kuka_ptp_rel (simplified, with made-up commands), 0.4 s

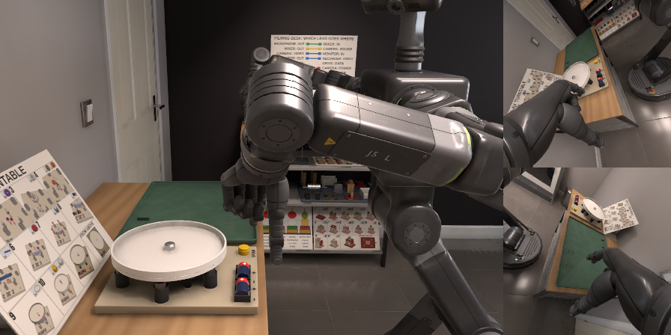R joints 60 86 -42 79 -59 97 109, 355 -506 265, 0 0 -100, 32 95 0, 96, tips 15 -12 123, 24 105 124, 6 106 125, -10 40 66, -21 39 60. L joints 68 88 -51 81 124 -99 -75, 341 504 264, 0 0 -100, -25 97 0, 71, tips 15 12 123, 15 -106 123, 6 -43 74, -10 -40 66, -22 -39 59. Torso joints 357. Base. Camera 356 1051 524, 1 -96 -28, -100 -1 1

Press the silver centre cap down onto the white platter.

R: PTP_REL {A1 0.01, A2 -0.32, A3 -0.02, A4 -0.51, A5 -0.26, A6 0.11, A7 -0.29}
L: PTP_REL {A1 -0.03, A2 -0.22, A3 -0.02, A4 0.08, A5 -0.11, A6 0.19, A7 0.17}
L: GRIP(71.2)
